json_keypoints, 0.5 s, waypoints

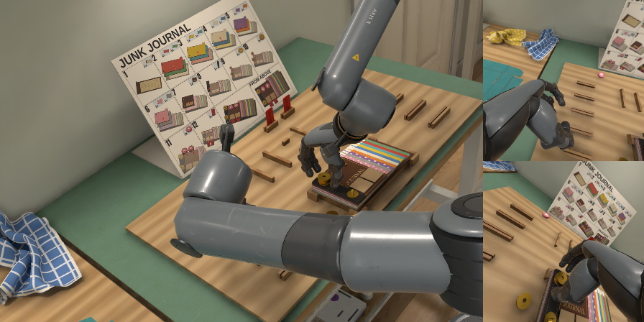R 450 112 872, 0 0 -100, 94 -35 0, 42, tips 17 17 124, 26 76 125, 6 76 125, -13 40 67. L 503 348 943, -12 -62 -78, -86 -33 39, 18, tips 17 -22 107, 26 -70 109, 6 -44 75, -13 -40 67. Base. Camera 58 866 1581, 49 -63 -61, -84 -52 -14
{"right": {"points": [450.8, 112.3, 992.3, 421.2, 122.8, 872.3, 479.4, 101.2, 872.2], "thumb": [16.7, 17.4, 123.8], "index": [26.2, 76.2, 124.9], "middle": [5.6, 75.7, 124.8], "ring": [-13.1, 40.4, 66.6]}, "left": {"points": [516.7, 422.5, 1035.8, 486.3, 341.7, 950.2, 519.3, 354.4, 935.2], "thumb": [17.5, -22.3, 107.5], "index": [26.1, -70.3, 109.2], "middle": [5.6, -44.0, 74.6], "ring": [-13.1, -40.1, 66.6]}, "base": [0.0, 0.0, 0.000]}

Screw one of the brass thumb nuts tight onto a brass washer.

{"right": {"points": [448.9, 112.7, 991.9, 422.6, 94.3, 872.1, 473.6, 130.2, 871.7], "thumb": [16.7, 17.5, 123.8], "index": [26.2, 76.5, 124.8], "ring": [-13.3, 40.4, 66.7]}, "left": {"points": [517.0, 421.8, 1036.0, 486.5, 341.2, 950.3, 519.8, 354.0, 935.2], "thumb": [17.7, -22.1, 107.2], "index": [25.9, -70.4, 109.1], "middle": [5.6, -43.9, 74.0], "ring": [-13.1, -40.1, 66.7]}}
